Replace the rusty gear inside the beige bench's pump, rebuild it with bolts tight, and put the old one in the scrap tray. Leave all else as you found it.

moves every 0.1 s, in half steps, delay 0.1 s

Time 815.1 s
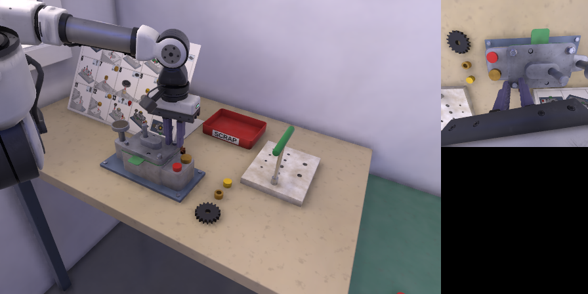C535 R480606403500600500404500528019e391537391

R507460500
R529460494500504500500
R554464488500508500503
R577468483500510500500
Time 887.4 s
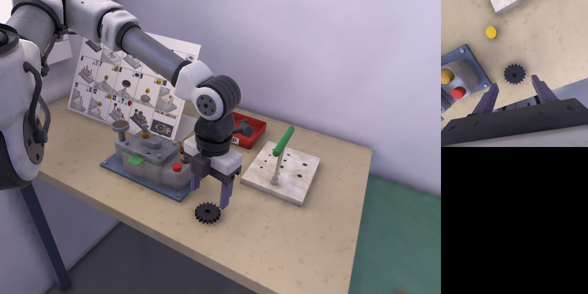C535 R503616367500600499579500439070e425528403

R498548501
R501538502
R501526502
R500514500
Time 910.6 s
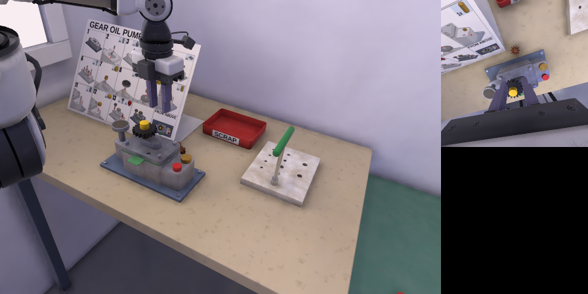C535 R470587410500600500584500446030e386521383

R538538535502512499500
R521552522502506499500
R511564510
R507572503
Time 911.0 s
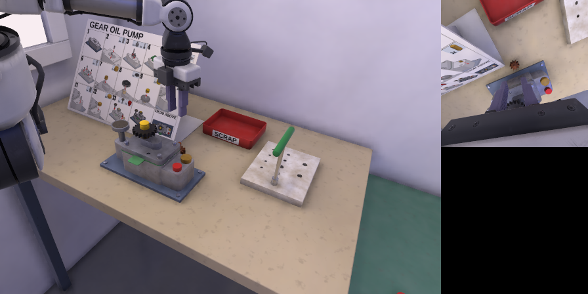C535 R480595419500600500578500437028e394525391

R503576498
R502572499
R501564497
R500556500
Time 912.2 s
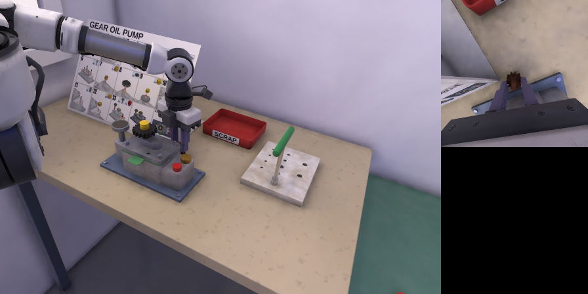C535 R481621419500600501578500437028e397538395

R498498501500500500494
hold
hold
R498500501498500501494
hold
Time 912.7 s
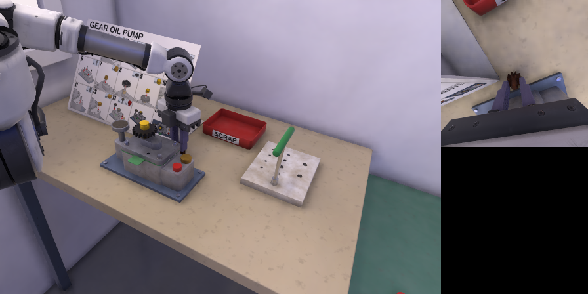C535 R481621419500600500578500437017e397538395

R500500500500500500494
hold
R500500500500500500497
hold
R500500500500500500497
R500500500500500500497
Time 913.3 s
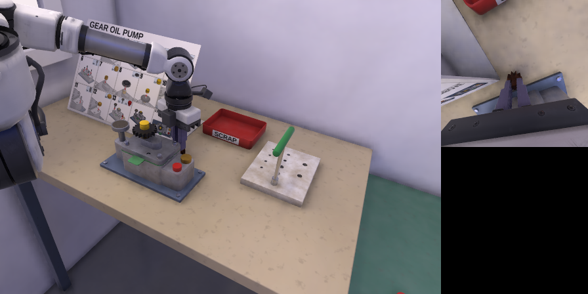C535 R480621419500600500578500437011e397538395

R500500500500500500497
R500500500500500500497
R500500500500500500497
R500500500500500500497
R500500500500500500497
R500500500500500500497
R500500500500500500497
R500500500500500500497
R500496500500500500497
R500490500500500500497
R502478499500500500497
R502468499500500500497
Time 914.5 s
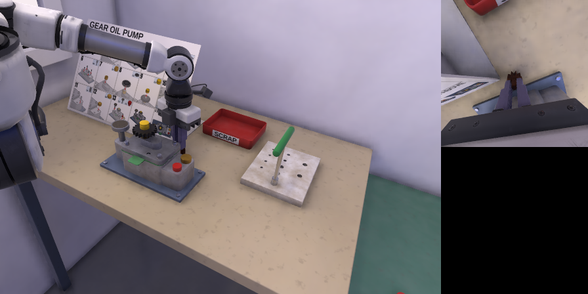C535 R480620420500600500578500437011e397538395

R504460500500500500497
R507454500500502500497
R518452503500506500497
R531450504500510500497
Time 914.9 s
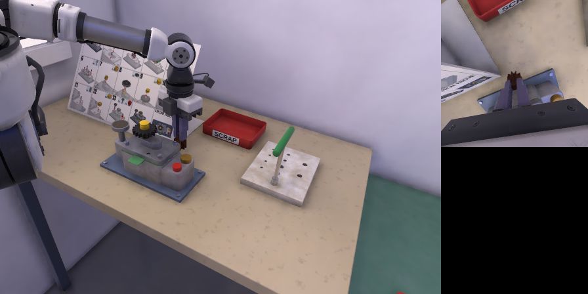C535 R482611419500600500577500436011e397534394

R552458508500516500497
R568466514500520500497
R580472519500522500504
R580474526500522500500
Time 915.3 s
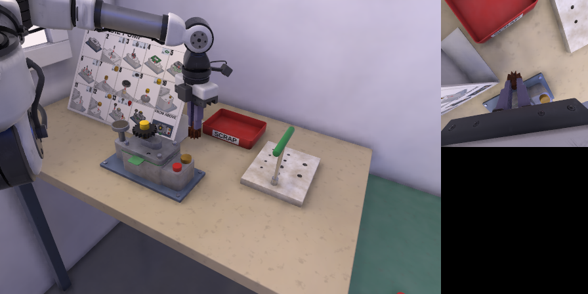C535 R493603422500600500569500428011e405531397

R573478534500524500500
R565486544499526498500
R558494556501526497500
R555500562502526499500
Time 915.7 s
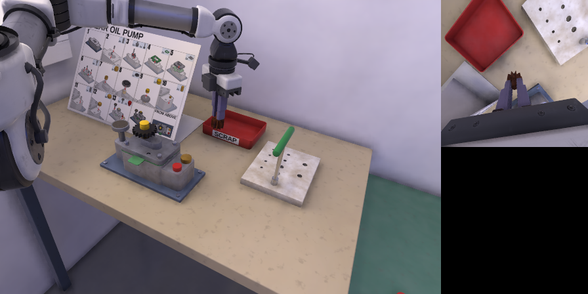C535 R507600429500600499555499417011e420531403

R557504566502526499500
R558508567502528499500
R555514565502526499500
R545522557503524501500
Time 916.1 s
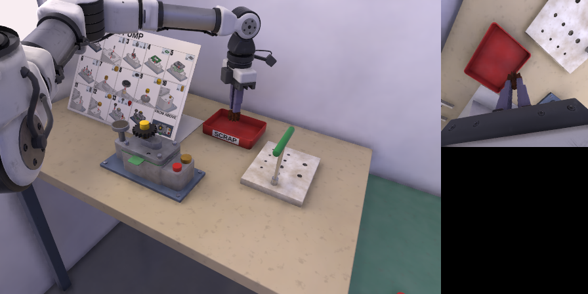C535 R519601443501600499538499408011e435535405

R530536540
R516548523502506499500
R506552510
R502548503500500500500
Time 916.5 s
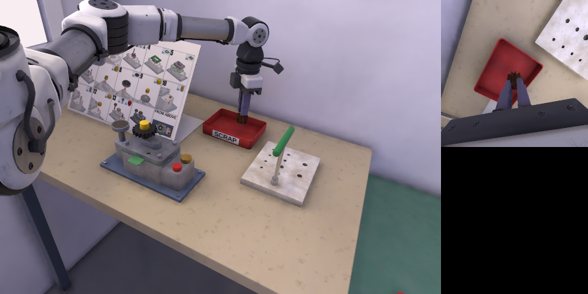C535 R525609450500600500530499405011e445541406

R500540500
R499530498
R499520498
R500512500
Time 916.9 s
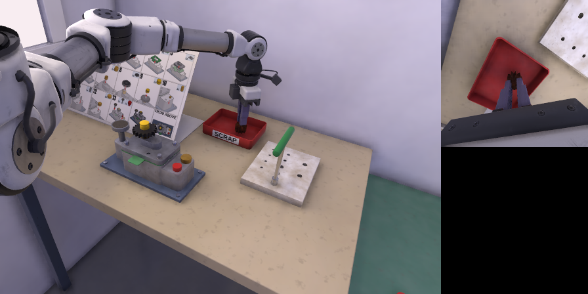C535 R525616450500600499530499405011e446545406

R500504500
hold
hold
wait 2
R500502500
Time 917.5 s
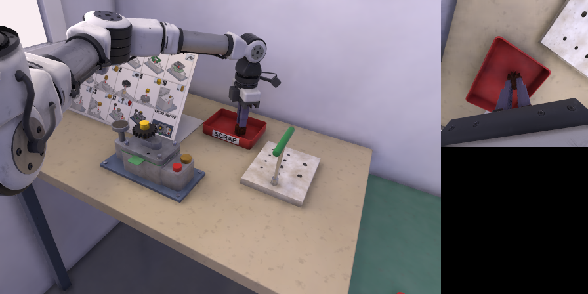C535 R525617450500600500530499405011e446546406

R500506500
R500508500
R500508500
R500506500
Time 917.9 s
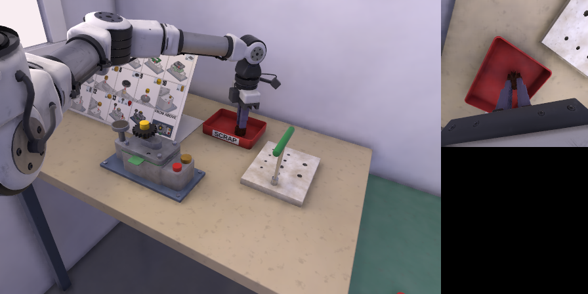C535 R525619450500600500530499405011e447546406

R500504500
R500504500
R500504500
R500504500
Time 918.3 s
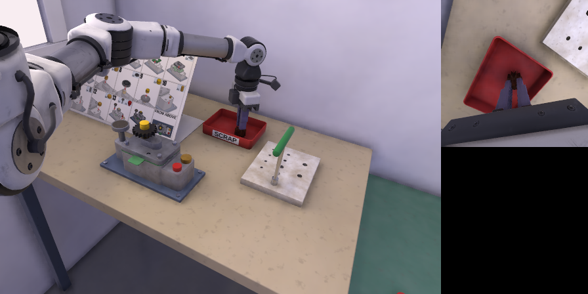C535 R525620450500600500530500405011e447547406

R500506500
R500500500
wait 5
R500500500500500500521
hold
hold
hold
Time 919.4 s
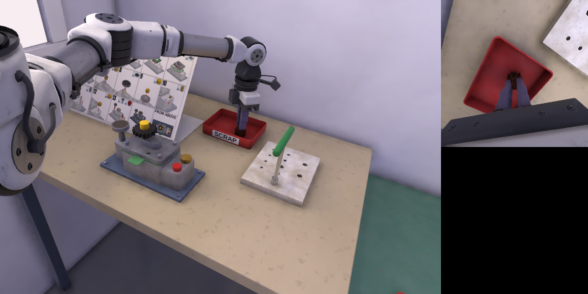C535 R525620450500600500530500405011e447547406

hold
hold
hold
hold
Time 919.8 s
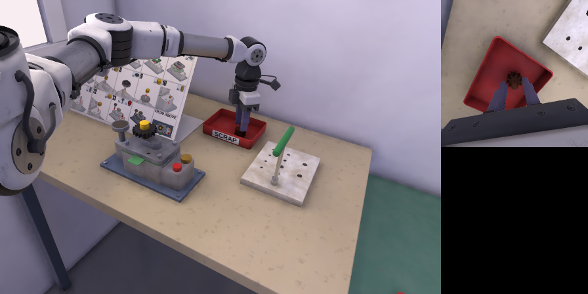C535 R525620450500600500530500405032e447547406

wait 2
R500496500
R500490500
R501482502
R503472501
R503460501
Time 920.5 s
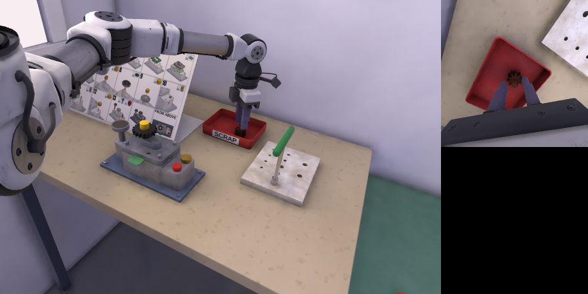C535 R525617450500600500530499405032e447546406

R500452500
R497450495502502499500
R500450486500504496500
R505458466499512487500
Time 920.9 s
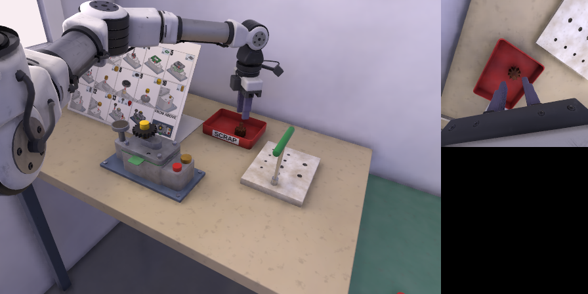C535 R525608450501600500530500404032e446541406

R509466450497520476500
R510472440498524471500
R512474436497526469500
R515476434495526470500
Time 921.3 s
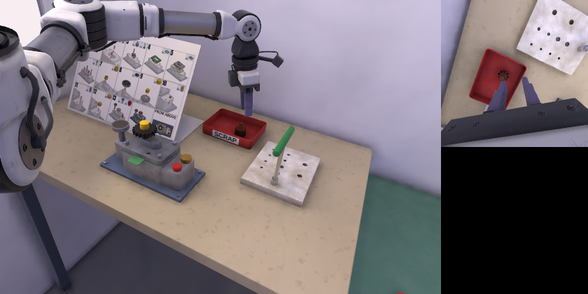C535 R527601439517599498516495401032e435540406

R516478436495524470500
R515478437495524470500
R512478436497524469500
R510482437497526469500
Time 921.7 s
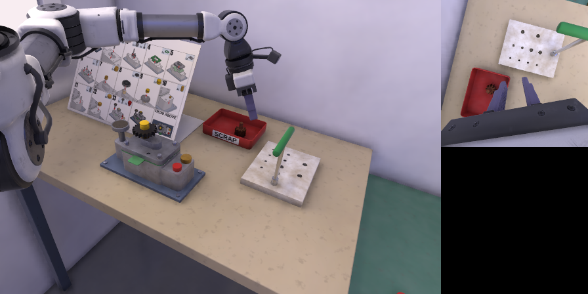C535 R530596426536593491497492400032e423544405

R509490438495526470500
R506500437495524470500
R505504436496524472500
R505506436498526471500
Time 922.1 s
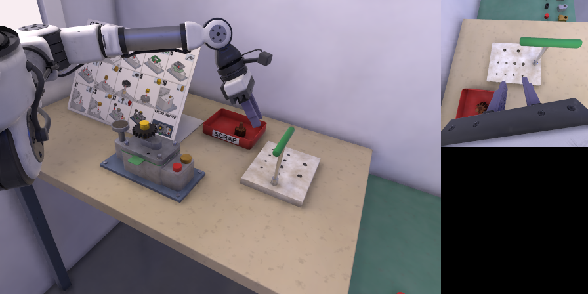C535 R531594413553583482478493403032e414553403

R506504437497526469500
R505506440495524470500
R509506443496524472500
R519516451497518480500
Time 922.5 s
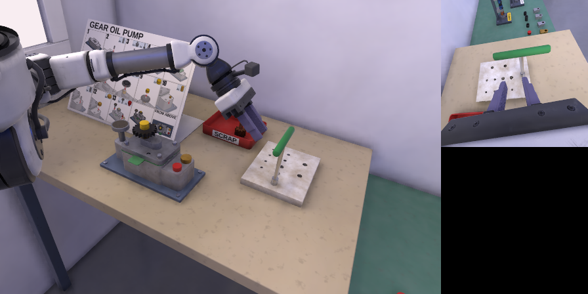C535 R532595401565570470460498408032e408567399

R527524460497510488500
R530530472
R530530479
R525526487
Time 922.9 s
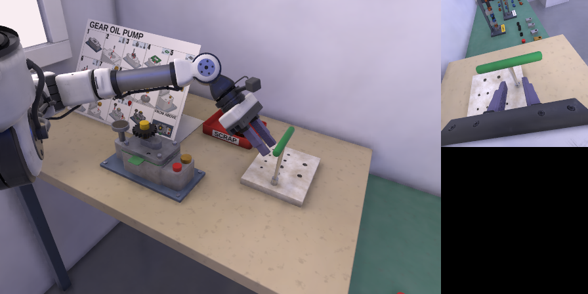C535 R538600393568564465454500411032e409575397

R521522492
R513514494
R508508495
hold
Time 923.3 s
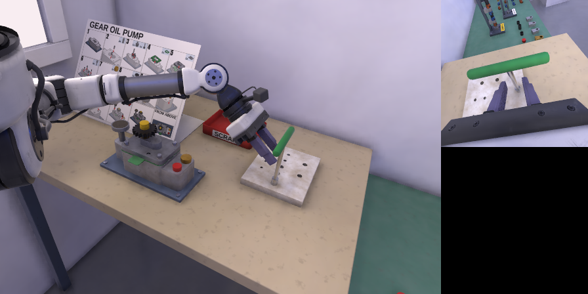C535 R541604391568564465454500411032e413577397

hold
hold
R503502501502500499494
R504504500502500499488
R506504499
